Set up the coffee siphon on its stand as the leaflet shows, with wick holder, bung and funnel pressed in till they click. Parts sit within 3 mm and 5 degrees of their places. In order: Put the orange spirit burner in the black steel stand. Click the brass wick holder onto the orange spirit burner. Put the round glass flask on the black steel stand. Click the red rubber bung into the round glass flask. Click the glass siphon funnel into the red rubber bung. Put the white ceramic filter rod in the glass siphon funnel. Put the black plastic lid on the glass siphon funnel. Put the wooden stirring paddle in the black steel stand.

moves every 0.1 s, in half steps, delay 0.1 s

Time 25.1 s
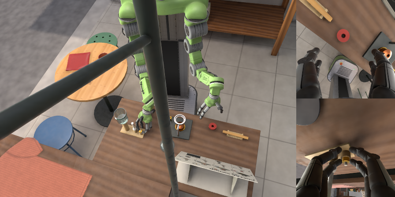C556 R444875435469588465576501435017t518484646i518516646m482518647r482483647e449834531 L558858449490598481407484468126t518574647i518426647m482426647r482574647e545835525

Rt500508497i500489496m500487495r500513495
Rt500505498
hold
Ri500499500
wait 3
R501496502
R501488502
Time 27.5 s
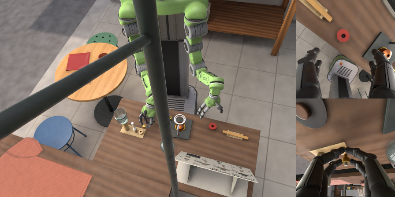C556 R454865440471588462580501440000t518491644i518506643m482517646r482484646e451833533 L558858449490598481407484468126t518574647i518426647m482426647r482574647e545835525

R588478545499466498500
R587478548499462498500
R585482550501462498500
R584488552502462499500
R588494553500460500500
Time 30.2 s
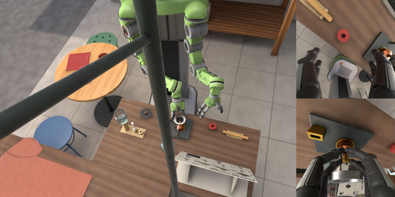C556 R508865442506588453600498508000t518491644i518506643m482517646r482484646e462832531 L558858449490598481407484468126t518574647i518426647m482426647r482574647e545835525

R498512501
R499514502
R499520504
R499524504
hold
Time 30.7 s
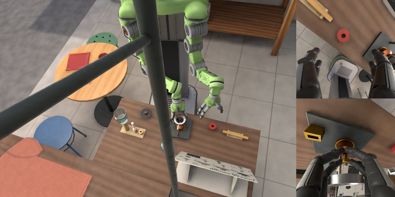C556 R508867441506588453600498508000t518491644i518506643m482516645r482484646e462832531 L558858450490598481407484468126t518574647i518426647m482426647r482574647e545835525

hold
R497510503t500497501i500504501m500493498r500508498
Rt500491502i500511503m500501500r500499500
Rt500487503i500516504m500506501r500494501
Ri500513503m500507501r500493501
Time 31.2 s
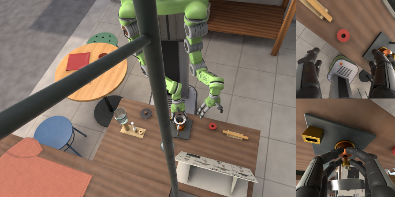C556 R508869441506588453600498509006t518487645i518510644m482517645r482484646e461832532 L558858449490598481407484468126t518574647i518426647m482426647r482574647e545835525

hold
Rt500498500
Rm500501500r500499500
Ri500501500
hold
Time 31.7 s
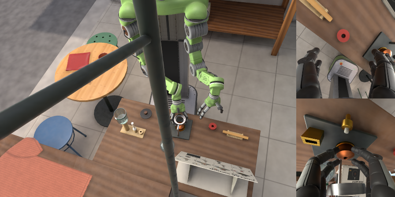C556 R508870441506588454600498508029t518477646i518522647m482523646r482477647e461832532 L558858449490598481407484468126t518574647i518426647m482426647r482574647e545835525

hold
hold
hold
R501486502
R501474502
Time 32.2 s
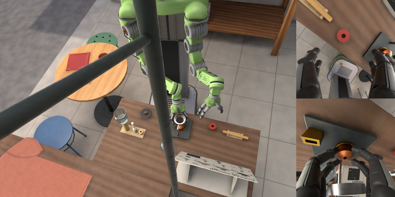C556 R508870441506588454600498508030t518477646i518523647m482523646r482477647e461832532 L558858449490598481407484468126t518574647i518426647m482426647r482574647e545835525

hold
R498494501
hold
hold
Rt500502500i500497500m500498500r500503500
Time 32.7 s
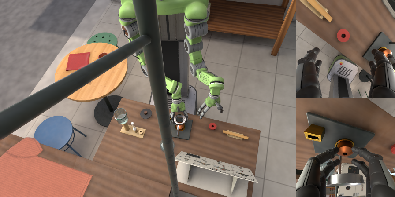C556 R508867441506588454600498508030t518477646i518523647m482523646r482477647e462832531 L558858449490598481407484468126t518574647i518426647m482426647r482574647e545835525

Rt500505500i500495500m500496500r500505500
Ri500495500r500505500
R499498502t500505500i500495500m500496500r500505500
Rt500504500i500495500m500496500r500505500
Rt500505500i500495500m500496500r500505500
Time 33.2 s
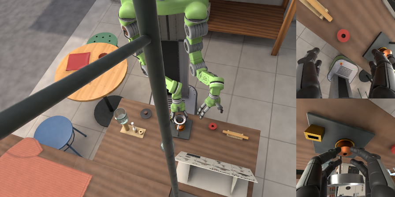C556 R508867441506588454600498508019t518482646i518518647m482519646r482482647e462832531 L558858449490598481407484468126t518574647i518426647m482426647r482574647e545835525

Rt500504500i500495500m500496500r500505500
Rt500504500i500495500m500496500r500500499
Rt500503500m500496500r500499500
Rm500496500
Ri500498499m500499500r500501500
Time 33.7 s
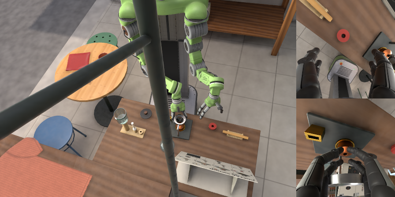C556 R508867441506588454600498508006t518489646i518511647m482514646r482486646e462832531 L558858449490598481407484468126t518574647i518426647m482426647r482574647e545835525

Rt500503499i500494498m500495498r500507498
R499500502t500506497i500489495m500491496r500512496
R499506502t500507496i500489495m500489495r500513495
R498510501t500507497i500490496m500490496r500510496
R498514501
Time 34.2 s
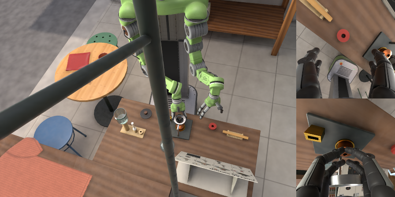C556 R508867441506588454600498508000t518493645i518505644m482507644r482493644e462832531 L558858449490598481407484468126t518574647i518426647m482426647r482574647e545835525

R498516501m500494498
Ri500491496
hold
R498502501
R498494501
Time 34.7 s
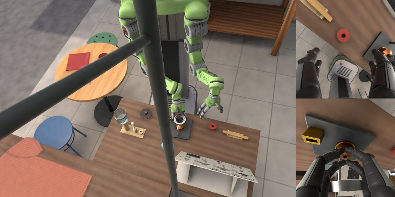C556 R508869441506588453600498509000t518493645i518504645m482506644r482494644e462832532 L558858450490598481407484468126t518574647i518426647m482426647r482574647e545835525

R498488501
R498484501t500497501i500505502m500504503r500496503
R498486501m500505504r500496504
Rt500498501r500496503
Rm500502502r500498502
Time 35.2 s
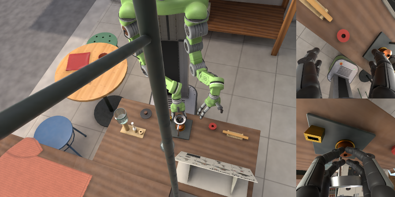C556 R508867441506588454600498509000t518491646i518507646m482510646r482490646e462832531 L558858449490598481407484468126t518574647i518426647m482426647r482574647e545835525

hold
Ri500501500
Rm500498499r500502499
hold
R498502501m500497499r500503499
R498508501m500497499r500502499
R498512501m500497499r500502499
R498514501m500497499r500502499
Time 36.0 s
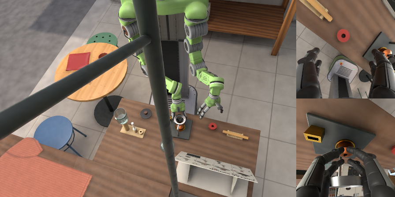C556 R508868441506588453600498509004t518490646i518510647m482512647r482489647e462832532 L558858449490598481407484468126t518574647i518426647m482426647r482574647e545835525

R498512501m500497499r500502499
R496516501
R496518501
R496516501
R496508501i500501501
